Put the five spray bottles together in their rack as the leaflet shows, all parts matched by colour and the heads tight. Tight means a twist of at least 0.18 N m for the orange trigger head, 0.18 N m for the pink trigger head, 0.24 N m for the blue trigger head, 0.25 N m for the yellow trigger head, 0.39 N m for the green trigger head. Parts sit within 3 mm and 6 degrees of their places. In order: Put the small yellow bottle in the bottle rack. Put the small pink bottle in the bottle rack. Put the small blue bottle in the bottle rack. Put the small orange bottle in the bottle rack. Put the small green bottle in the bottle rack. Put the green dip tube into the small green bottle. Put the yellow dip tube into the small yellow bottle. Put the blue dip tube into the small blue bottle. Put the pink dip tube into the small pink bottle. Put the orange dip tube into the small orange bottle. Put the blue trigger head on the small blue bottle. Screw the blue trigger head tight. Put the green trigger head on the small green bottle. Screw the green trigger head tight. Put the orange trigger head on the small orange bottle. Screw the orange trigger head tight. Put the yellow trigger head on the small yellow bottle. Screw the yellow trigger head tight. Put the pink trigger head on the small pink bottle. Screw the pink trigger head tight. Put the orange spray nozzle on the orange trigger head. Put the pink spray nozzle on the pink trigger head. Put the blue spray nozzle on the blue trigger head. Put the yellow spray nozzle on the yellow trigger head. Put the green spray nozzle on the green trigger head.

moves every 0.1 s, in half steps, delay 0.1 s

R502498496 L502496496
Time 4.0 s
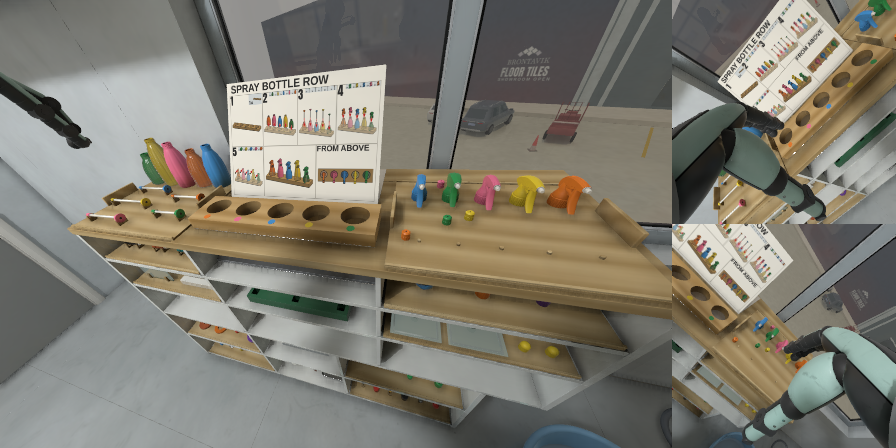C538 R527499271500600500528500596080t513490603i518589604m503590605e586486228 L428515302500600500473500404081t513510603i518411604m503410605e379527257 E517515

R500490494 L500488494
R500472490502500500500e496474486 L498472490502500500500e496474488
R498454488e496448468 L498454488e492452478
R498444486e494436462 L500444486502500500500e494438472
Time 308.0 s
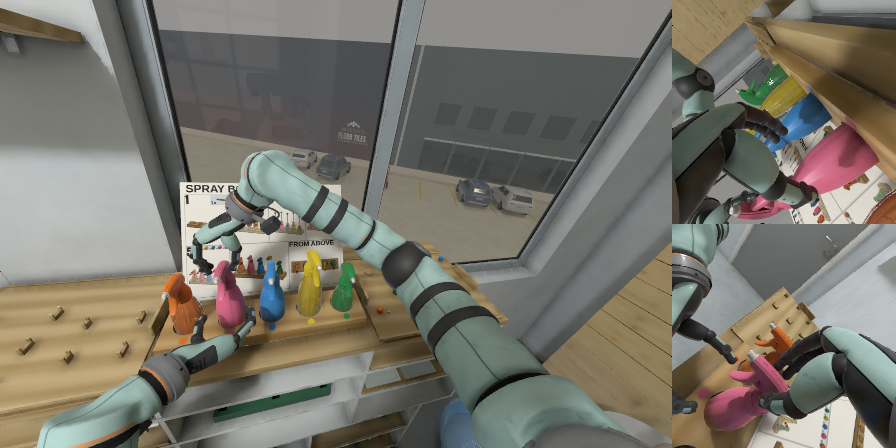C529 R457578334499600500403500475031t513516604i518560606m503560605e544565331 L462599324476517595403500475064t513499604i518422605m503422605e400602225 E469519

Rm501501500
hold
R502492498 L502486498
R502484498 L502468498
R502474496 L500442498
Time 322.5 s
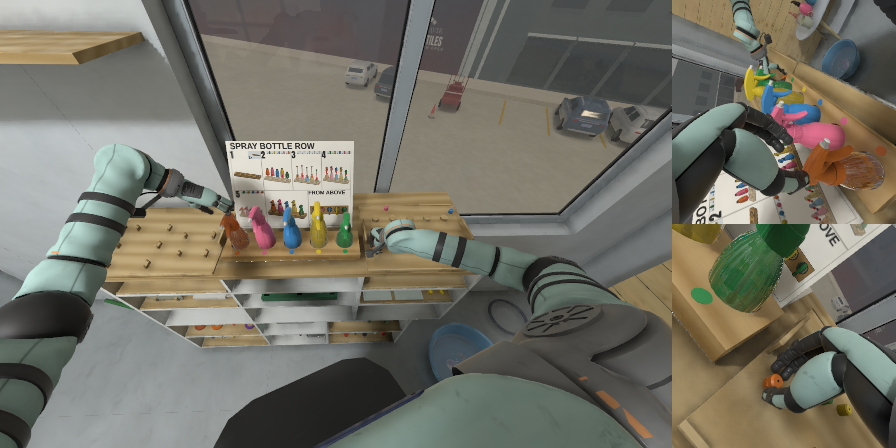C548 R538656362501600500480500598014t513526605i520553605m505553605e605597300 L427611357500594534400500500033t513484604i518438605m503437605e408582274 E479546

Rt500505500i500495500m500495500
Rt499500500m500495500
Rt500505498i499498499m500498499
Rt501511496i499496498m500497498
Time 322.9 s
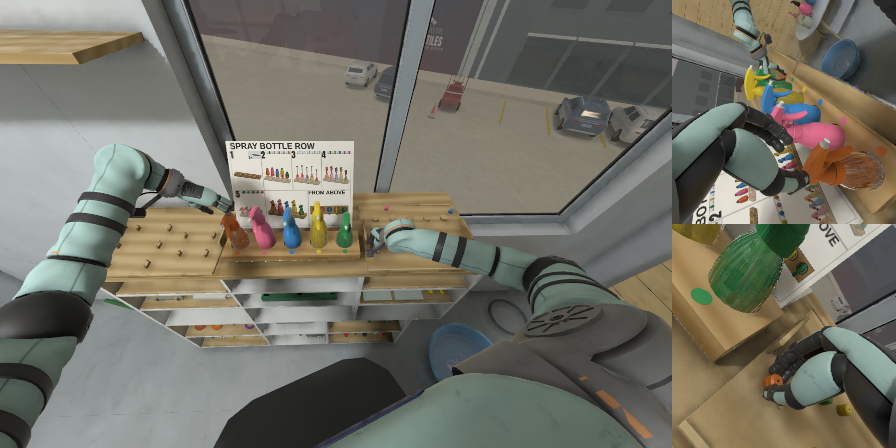C548 R538656362501600500480500598011t513526605i520550606m506550606e605596300 L427611357500594534400500500033t513484604i518438605m503437605e408582274 E479546

Rt502517494i499494498m499496497
Rt501515495i499494498m499494497
Ri499493497
Ri498492497
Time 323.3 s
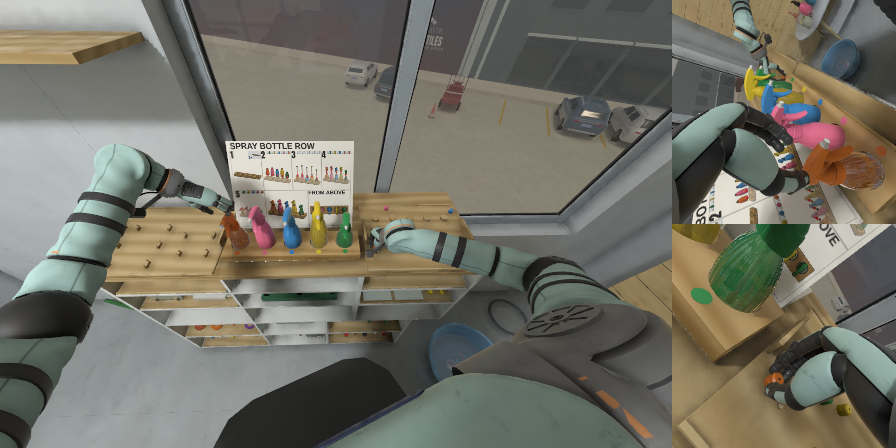C548 R538656362501600500480500598008t513530604i520550605m505550605e605596300 L427611357500594534400500500033t513484604i518438605m503437605e408582274 E479546

hold
hold
R500482496 L500508500
R498466494 L502520504
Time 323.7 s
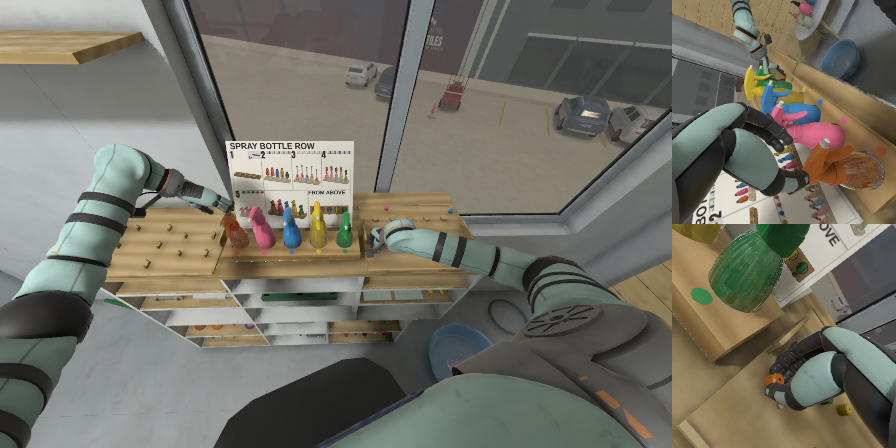C548 R538655361501600500480500598008t513529604i520550605m505550605e606596300 L427612357500594534400500500033t513484604i518438605m503437605e409583274 E479546

R492456484502498498500 L502528508
R483452466504496496500 L500534510t500498500i500502500m500502500
R470460437508492492500 L500528508t500495500i500503500m500501500
R460470413512490490500e496518488 L500516504t501485497i499509498m500504499
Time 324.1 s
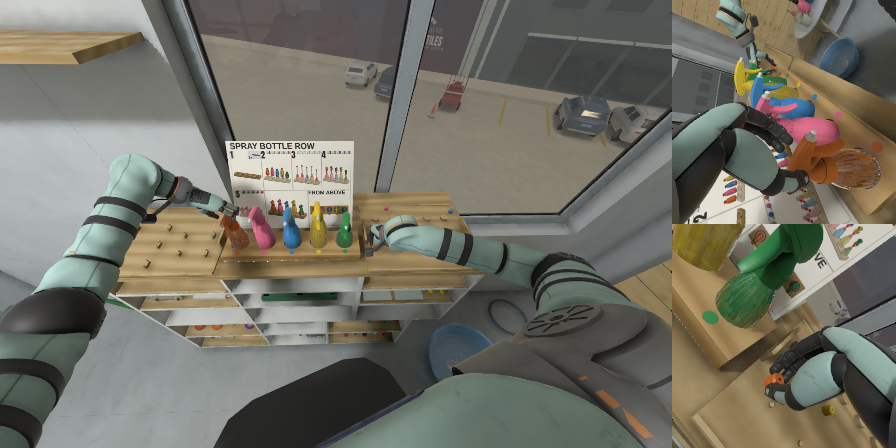C548 R534646354504600504476497597008t513529604i520550605m505550605e607595299 L428619360500594534400500501030t513482604i518440605m503439605e412583276 E479546

R451474403514488488500 L500506498t500497500i500504500m500504500
R446476407514488486500 Lt500498501i500503501m500504501
R430478432512488488500 Lt500501501i500501501m500503501
R413478458512488488500 Lt500498500i500504500m500504500
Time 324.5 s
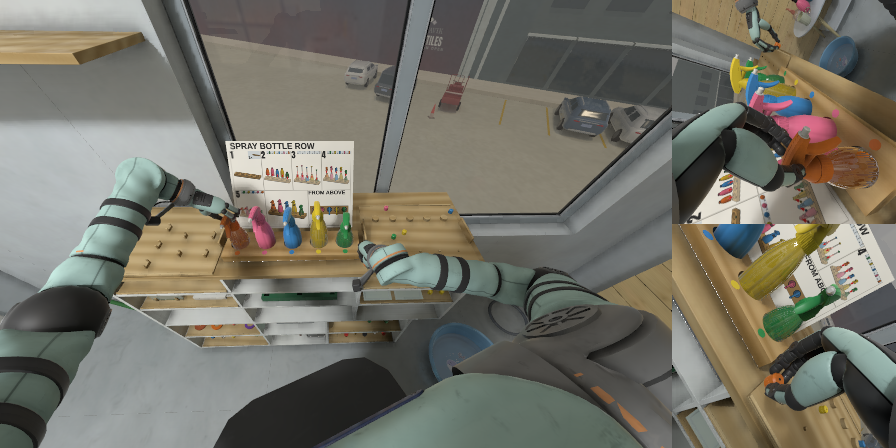C548 R523641336511598515467489594008t513529604i520550605m505550605e600605297 L428620360500594534400500500020t513476604i518445606m503443605e412583277 E479546

R399478479514488488500e395554523 Lt500496500i500506500m500505500
R394478491514486488500e387540529 Lm500505500
R392478495514486488500e383530527 Lt500497500i500505500m500505500
R392478495514486488500e385518525 Lt500501500i500506500m500505500
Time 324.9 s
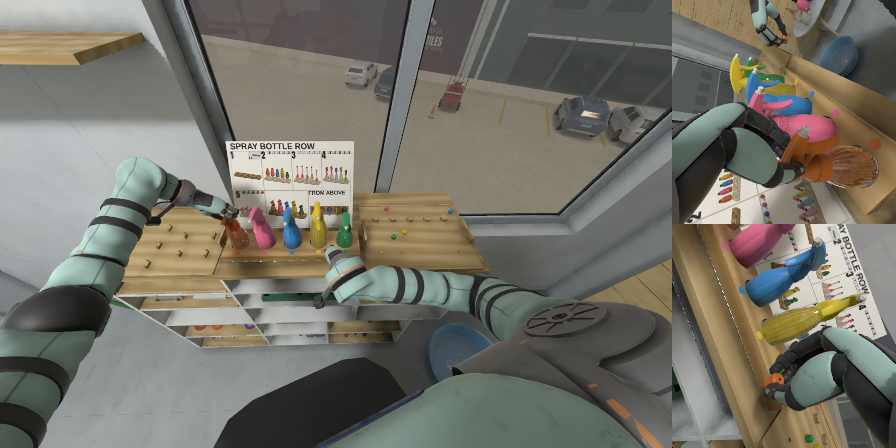C548 R500636333519594527457483589008t513529604i520550605m505550605e575615301 L428620360500594534400500500011t513473604i518450606m503449605e413583276 E479546

R396478495518484484500e391500527 Li500501500m500505500
R400478493521480479500e401486529 Lm500506500
R408478492529472475500e413472534 Lt500496499i500503499m500501499
R414480494535466469500e423460540 Lt502481494i499514495m501505497
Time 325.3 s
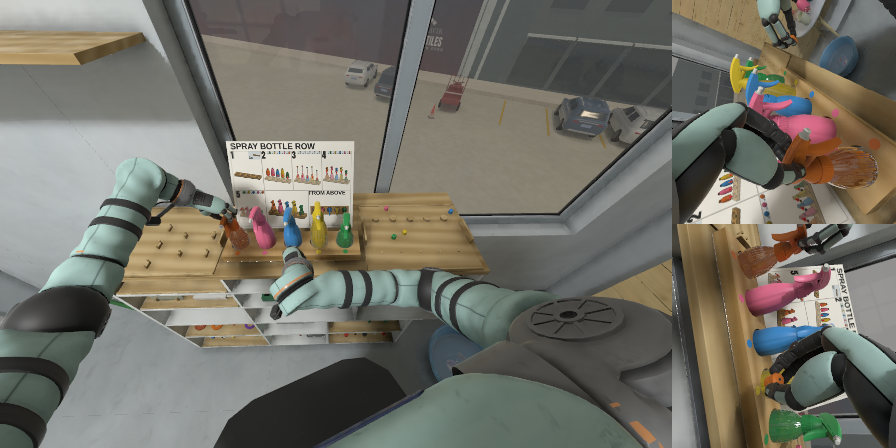C548 R478632332527584547440476577008t513529604i520550605m505550605e553613307 L428621360500594534400500500011t513476605i518452606m503452606e413583277 E479546

R418482494537464465500e425452540 Lt504468485i498522489m501509494
R420480494537462465500e427446538 Lt505462479i498526485m501513493
R420480494539462465500e429440532 L502496498t505464480
R420482496539462465500e429436526 Lt505464480
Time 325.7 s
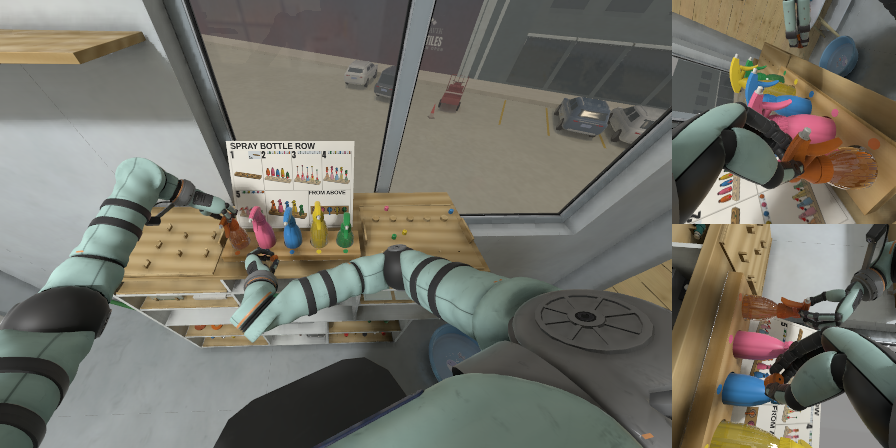C548 R459627331529556578416476549008t513529604i520550605m505550605e535602313 L428621360500594534400500500007t513473604i518454605m505453605e413583276 E479546

R422482498537462465500e431432522
R426484504535462465500e434430518
R430484520535462465500e442422518
R437486536535464465500e448420513
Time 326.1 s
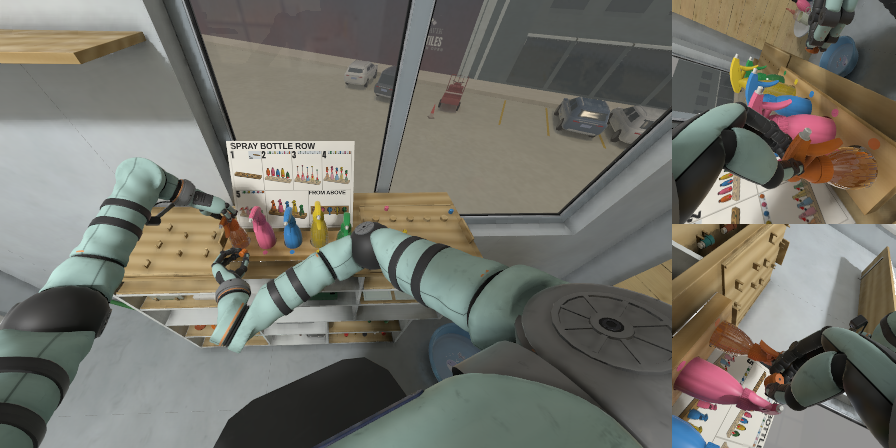C548 R442622332515522596402491517008t513529604i520550605m505550605e520587316 L428621360500594534400500500007t513473604i518454605m506453605e413583277 E479546

R443488546533468469500e456428507
R449488547525472475500t501512496m500493497e464442501
R465492539514482484500e478462499
R481496527504492492500e486480496
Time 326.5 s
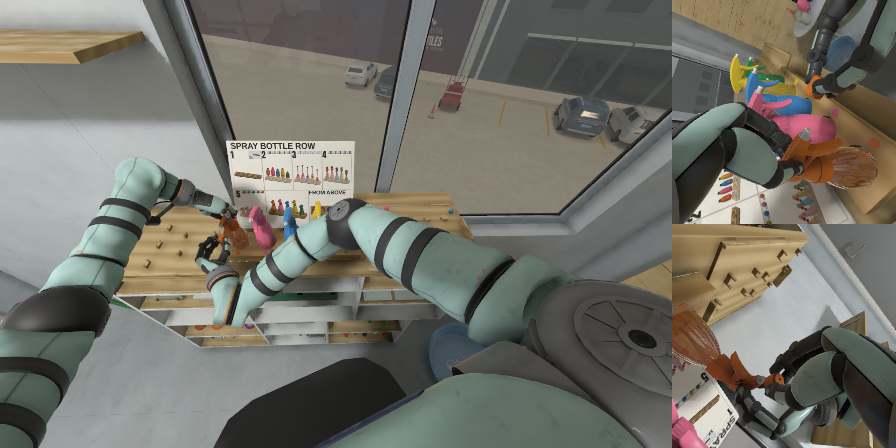C548 R430620340499500600400507499008t513529604i520550605m505550605e513576316 L428620360500594534400500500007t513473604i518454605m506453605e413583276 E479546

R492498514 L504496498500500500500
hold
hold
L502496496
hold
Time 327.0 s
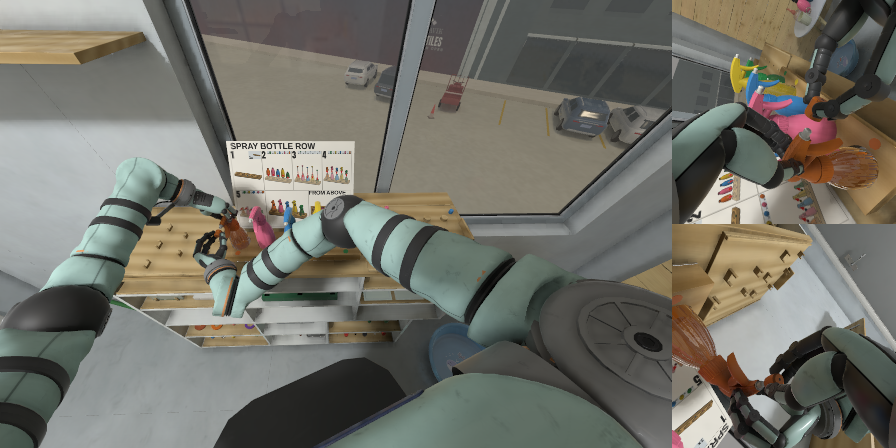C548 R428620343497499600400509497008t513529604i520550605m505550605e511574315 L428621360501594534400500500007t513473604i518454605m506453605e413583277 E479546

hold
hold
Lt506464480
R504496500 L504496498
R506496500 L506494498
